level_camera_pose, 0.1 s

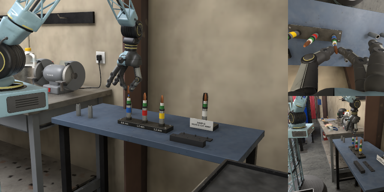R -75 261 1473, -7 100 4, -87 -8 49, 8, tips 0 -16 175, 30 100 174, 0 14 178, -30 103 174. Camera 449, 0 20 98, 100 0 0
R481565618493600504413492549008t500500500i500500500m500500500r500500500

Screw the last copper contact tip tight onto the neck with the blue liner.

R481566618492600504413491548000t500506498m500489496r500505497
